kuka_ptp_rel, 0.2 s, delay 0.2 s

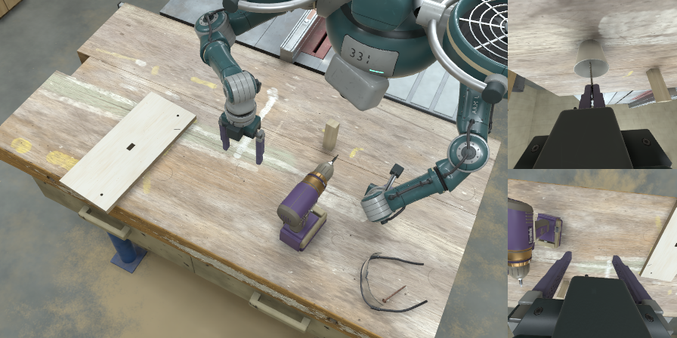R joints 65 45 -63 102 -105 102 -129, 350 -199 251, 0 0 -100, 0 -100 0, 80. L joints 54 24 -92 66 97 -95 43, 185 143 99, -71 0 -70, 0 -100 0, 3. Torso joints 778. Camera 994 187 1300, -49 -27 -83, -47 88 -1

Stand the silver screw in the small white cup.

L: PTP_REL {A1 -0.57, A2 -1.03, A3 -0.10, A4 -2.18, A5 -0.36, A6 0.41, A7 -1.05}
L: GRIP(0.2)
